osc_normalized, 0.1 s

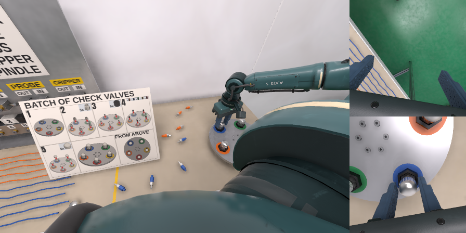R 316 -457 80, 0 0 -100, 20 98 0, 35. L 237 424 265, 0 0 -100, -42 91 0, 110. Base. Head -34 45. Camera 97 -46 532, 59 -40 -70, -56 -83 0

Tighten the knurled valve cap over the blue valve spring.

[0.000, 0.000, 0.000, 0.000, -0.001, -0.007, 0.58, 0.000, 0.000, 0.000, 0.000, 0.000, 0.000, -1.00, 0.000, 0.000, 0.000, 0.000, 0.000]
